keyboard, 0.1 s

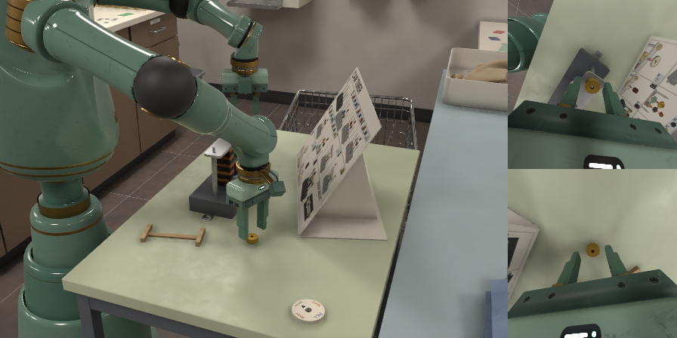R 0 625 987, 0 100 0, -69 0 -73, 46. L -20 496 1305, 0 100 1, 100 0 3, 41. Base. Camera 662, 0 44 90, 100 0 0

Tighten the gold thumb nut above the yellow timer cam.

L> q5
